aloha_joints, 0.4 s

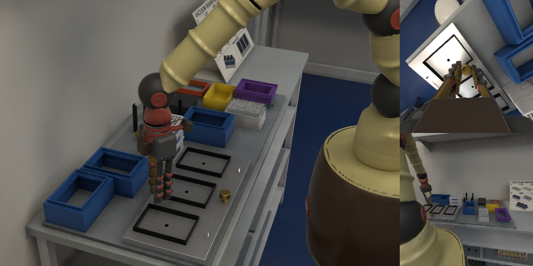R joints -15 20 31 86 0 43 -25, 605 156 958, 0 -1 -100, 64 -76 1, 26. Torso joints 262. Base. Camera 443 1133 1752, 5 -84 -53, -100 -8 3
[-0.266, 0.351, 0.535, 1.504, -0.008, 0.744, -0.429, 0.20, 0.262, 0.000, 0.000, 0.000]

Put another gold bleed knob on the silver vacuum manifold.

[-0.314, 0.285, 0.564, 1.580, -0.003, 0.702, -1.071, 0.16, 0.262, 0.000, 0.000, 0.000]
